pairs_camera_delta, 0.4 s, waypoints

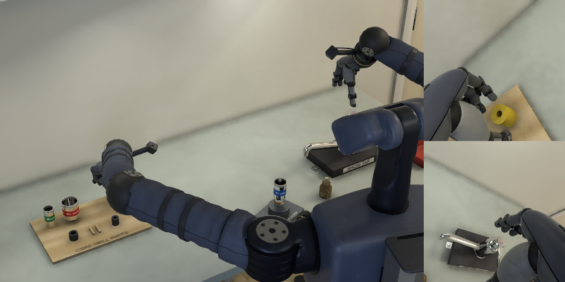R 360 -132 1915, 1 84 54, -23 -53 82, 96, tips 15 -12 123, 21 106 124, 4 106 125, -13 107 122, -28 104 102. L -272 141 1979, 1 84 54, 47 48 -74, 31, tips 15 -14 124, 15 -78 125, 6 -43 74, -10 -40 66, -21 -39 60. Camera 2101, -1 -84 -54

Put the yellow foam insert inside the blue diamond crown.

R: position x=+1 y=+0 z=+0 rotation rx=+0.0 ry=+0.6 rz=+0.4 thumb thumb_x=+0 thumb_y=+0 thumb_z=+0 | L: position x=+0 y=+4 z=+2 rotation rx=+0.1 ry=+0.0 rz=+0.1 grip=-10 thumb thumb_x=+0 thumb_y=-5 thumb_z=-1 index index_x=+0 index_y=+6 index_z=+0 middle middle_x=+0 middle_y=+0 middle_z=-1 ring ring_x=+0 ring_y=+0 ring_z=-1 little little_x=+0 little_y=+0 little_z=-1
